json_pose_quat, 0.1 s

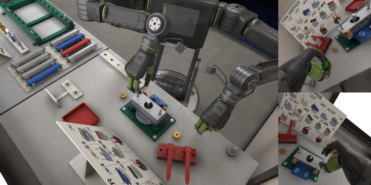R 502 -32 163, 4 9 -99, 91 -42 0, 27, tips 15 26 124, 23 67 126, 6 68 125, -10 40 66, -22 39 60. L 518 220 67, -1 0 -100, -91 41 1, 35, tips 15 -21 124, 24 -72 125, 7 -72 125, -10 -42 57, -22 -42 51. Base. Camera 931 105 757, -55 -19 -81, -34 94 1
{"right": {"position": [0.502, -0.032, 0.163], "rotation": [0.028, -0.841, -0.538, -0.043], "gripper": 0.027, "thumb": [0.015, 0.026, 0.124], "index": [0.023, 0.067, 0.126], "middle": [0.006, 0.068, 0.125], "ring": [-0.010, 0.040, 0.066], "little": [-0.022, 0.039, 0.060]}, "left": {"position": [0.518, 0.220, 0.067], "rotation": [0.004, 0.541, -0.841, -0.002], "gripper": 0.035, "thumb": [0.015, -0.021, 0.124], "index": [0.024, -0.072, 0.125], "middle": [0.007, -0.072, 0.125], "ring": [-0.010, -0.042, 0.057], "little": [-0.022, -0.042, 0.051]}, "base": [0.000, 0.000, 0.000]}

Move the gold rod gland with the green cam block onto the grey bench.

{"right": {"position": [0.509, -0.015, 0.161], "rotation": [0.017, -0.842, -0.539, -0.025], "thumb": [0.015, 0.025, 0.124], "middle": [0.006, 0.067, 0.125], "little": [-0.021, 0.039, 0.060]}, "left": {"position": [0.519, 0.225, 0.047], "gripper": 0.020, "thumb": [0.017, -0.036, 0.121], "index": [0.023, -0.065, 0.124], "middle": [0.006, -0.065, 0.123], "little": [-0.021, -0.041, 0.052]}}
